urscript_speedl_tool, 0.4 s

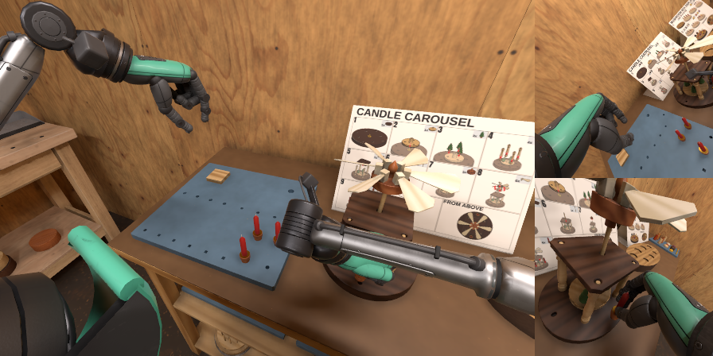R 168 419 288, 17 95 25, 99 -16 -7, 5, tips 16 36 124, 24 58 125, 6 54 126, -10 42 56, -22 42 51. L -143 174 436, 20 97 16, -76 26 -59, 10, tips 15 -29 124, 15 -65 125, 7 -43 74, -10 -40 66, -22 -39 59. Base. Head 36 32. Camera 509, -3 58 81, 100 5 0

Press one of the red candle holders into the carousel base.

speedl(in_tool([-0.005, -0.001, 0.008, -0.14, 0.13, -0.01]), a=5) # right
rq_move(255) # right
set_thumb([0.000, 0.000, 0.000]) # right
set_index([-0.002, -0.003, -0.001]) # right
set_middle([0.000, 0.000, 0.000]) # right
set_ring([0.001, 0.003, -0.003]) # right
set_little([0.000, 0.000, 0.000]) # right
speedl(in_tool([0.000, 0.000, 0.000, 0.00, 0.00, 0.00]), a=5) # left
rq_move(228) # left
set_thumb([0.000, 0.000, 0.000]) # left
set_index([0.000, 0.000, 0.000]) # left
set_middle([0.000, 0.000, 0.000]) # left
set_ring([0.000, 0.000, 0.000]) # left
set_little([0.000, 0.000, 0.000]) # left
set_base([0.000, 0.000, 0.000])
set_head([0.00, 0.00])
